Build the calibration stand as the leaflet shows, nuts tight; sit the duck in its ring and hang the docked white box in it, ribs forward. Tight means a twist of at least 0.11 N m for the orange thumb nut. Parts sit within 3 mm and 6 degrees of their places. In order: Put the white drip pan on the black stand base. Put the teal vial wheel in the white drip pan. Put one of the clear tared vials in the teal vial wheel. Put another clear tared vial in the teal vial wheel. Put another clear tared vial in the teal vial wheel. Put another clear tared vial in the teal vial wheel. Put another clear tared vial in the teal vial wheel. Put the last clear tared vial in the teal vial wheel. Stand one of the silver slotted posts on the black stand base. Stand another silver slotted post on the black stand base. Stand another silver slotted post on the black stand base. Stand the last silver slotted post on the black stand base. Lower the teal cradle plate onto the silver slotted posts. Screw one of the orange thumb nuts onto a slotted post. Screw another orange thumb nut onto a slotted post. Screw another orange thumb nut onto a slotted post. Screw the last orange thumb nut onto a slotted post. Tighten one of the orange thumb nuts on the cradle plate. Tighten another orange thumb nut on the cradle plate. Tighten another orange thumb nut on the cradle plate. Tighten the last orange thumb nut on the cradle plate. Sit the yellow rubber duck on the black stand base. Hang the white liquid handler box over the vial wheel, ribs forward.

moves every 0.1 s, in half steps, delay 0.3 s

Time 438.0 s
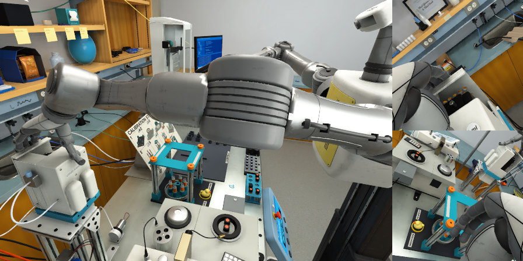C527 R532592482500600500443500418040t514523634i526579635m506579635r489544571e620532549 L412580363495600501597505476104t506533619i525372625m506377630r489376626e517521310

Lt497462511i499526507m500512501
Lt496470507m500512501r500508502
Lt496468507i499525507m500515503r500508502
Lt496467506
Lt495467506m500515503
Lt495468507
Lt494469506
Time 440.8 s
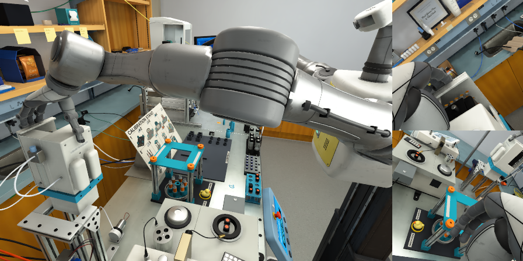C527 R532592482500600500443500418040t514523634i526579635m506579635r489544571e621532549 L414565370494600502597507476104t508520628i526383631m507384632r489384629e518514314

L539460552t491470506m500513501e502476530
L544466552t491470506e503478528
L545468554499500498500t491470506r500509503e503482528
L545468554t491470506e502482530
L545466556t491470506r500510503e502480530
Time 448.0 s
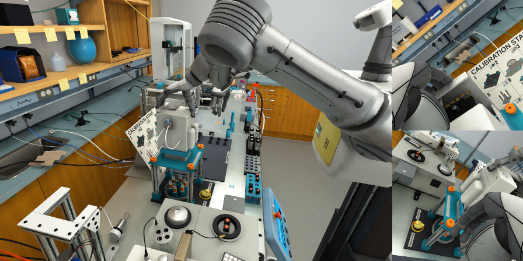C527 R532592482500600500443500418040t514523634i526579635m506579635r489544571e620532549 L483581444494600501596506474104t507521628i526384631m507385633r490384630e519502350

Lt493470506e499506507
Lt493470506i498521504
Lt493470506
Lt493470506
L503494496t493470507i499521505
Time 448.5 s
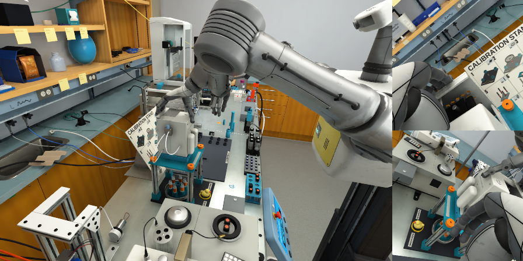C527 R532592482500600500443500418040t514523634i526579635m506579635r489544571e620532549 L483586444494600501596506474104t507521628i526384631m507385633r490384630e517505351

L503496496t493470507
L505500497498498501500t493469507
L507502496t493469507m499513501
L507502496t493468507m499512501
L504498496t493469507
L503498496t493469507
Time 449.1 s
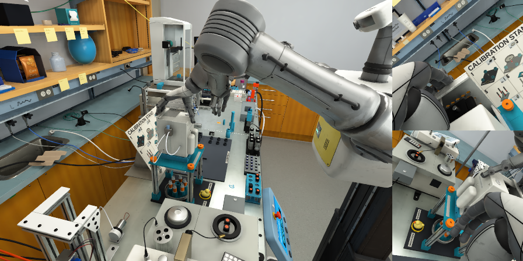C527 R532592482500600500443500418040t514523634i526579635m506579635r489544571e620532549 L483586444494600501596506474104t507523628i526385631m507386633r490385631e517506351

Lt493469507
Lt493469507
L503502496500500500500t493472506i499519504m499511501r500506501
Lt497488504i499508503m500505501r500502501
Lt500501500i500500501m501500500r501500500
L501502497i500501500m500500499r500499500
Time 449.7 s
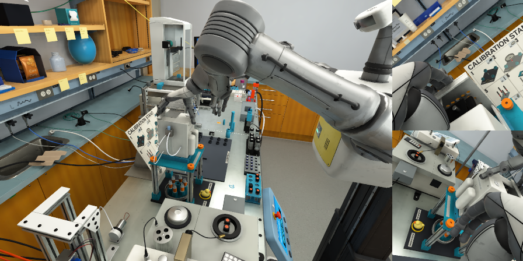C527 R532592482500600500443500418040t514523634i526579635m506579635r489544571e620532549 L483587444493600501596507475104t507522628i526385631m507385633r490385631e517506352

Lt500501500i500502500m500500499
Lt500501500i500501500m500499499r500499499
Lt500501499i500500499m500498499r500499499
Lt500505493i500494495m500494495r500496496
Lt499512487i499486489m499485489r499487490
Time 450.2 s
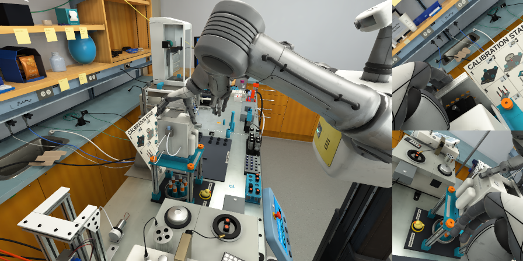C527 R533592482500600500443500418040t514523634i526579635m506579635r489544571e620532549 L483587444493600501597507475104t507526627i526381630m507383632r490382630e517506352

Lt499513488i499482487m499485489r499487489
Lt498521485i499485488m499487489r499482485
Li500491492m500489490r500489490
Lt499516486r500491492
Lt500506493i500498499
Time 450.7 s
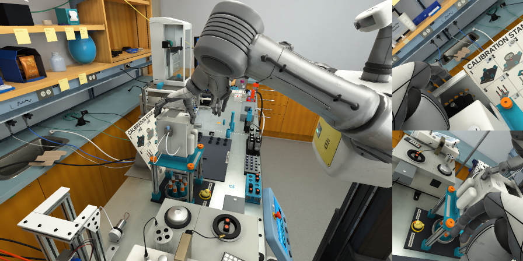C527 R532592482500600500443500418040t514523634i526579635m506579635r489544571e620533549 L483588444493600500596506474104t508516626i525367619m507369622r489371620e516507352

Lt500505496
Lt500505496m500499500
Lt500503497
Lt500501499
hold
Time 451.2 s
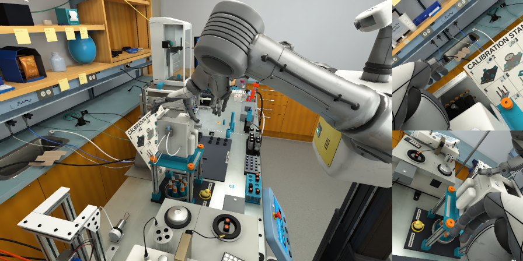C527 R532592482500600500443500418040t514523634i526579635m506579635r489544571e620532549 L483588444493600500596507475104t506538616i525358612m506358612r489357608e516507352

L503484496
L504464498e510480502
L503450496e513472498
L502448495e513474494
L501448479e513474480
L500450460
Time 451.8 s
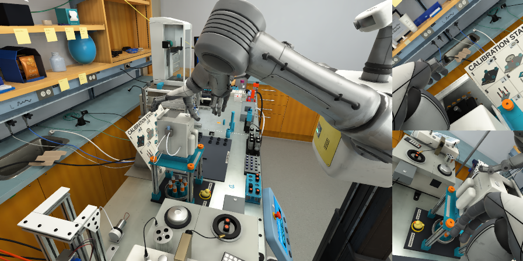C527 R532592482500600500443500418040t514523634i526579635m506579635r489544571e620532549 L483585444493600501596507475104t506539615i525358612m506357612r489357608e517505351

L499452440
L500462428
L501470430
L501480444
L501488466
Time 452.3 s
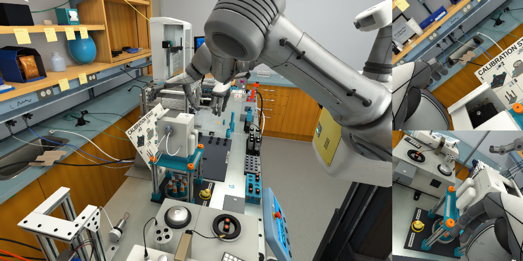C527 R532592482500600500443500418040t514523634i526579635m506579635r489544571e620532549 L483572438493600501596507474104t506539615i525358612m506357612r489357608e521497343

L502494486
hold
hold
hold
hold
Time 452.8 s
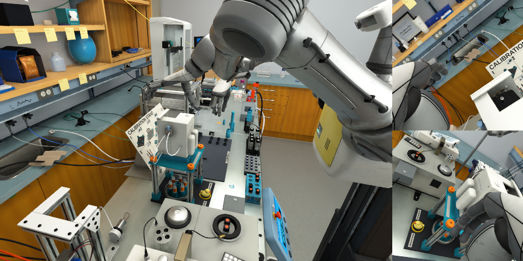C527 R533592482500600500443500418040t514523634i526579635m506579635r489544571e620532549 L483568426493600501596507475104t506539615i525358612m506357612r489357608e523495332

hold
hold
hold
hold
hold
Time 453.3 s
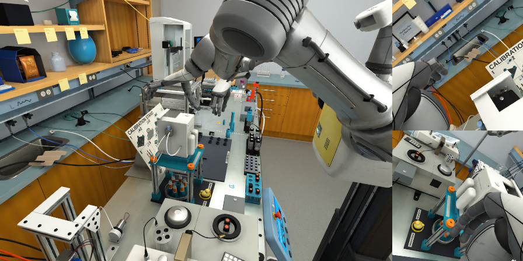C527 R532592482500600500443500418040t514523634i526579635m506579635r489544571e620532549 L483568426493600501596507475104t506539615i525358612m506357612r489357608e523495332

hold
hold
hold
hold
hold
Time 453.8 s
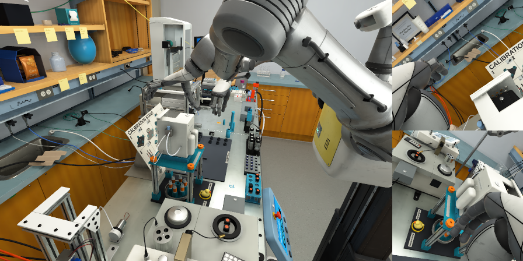C527 R532592482500600500443500418040t514523634i526579635m506579635r489544571e620532549 L483568426493600500596507475104t506539615i525358612m506357612r489357608e523495332

hold
hold
hold
hold
hold
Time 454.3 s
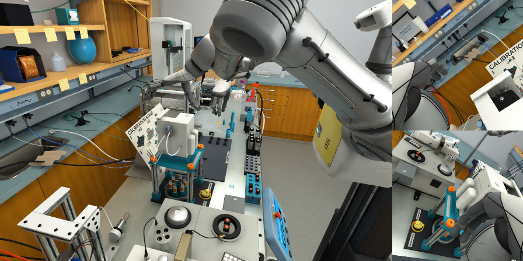C527 R532592482500600500443500418040t514523634i526579635m506579635r489544571e620532549 L483568426493600501596507475104t506539615i525358612m506357612r489357608e523495332

done
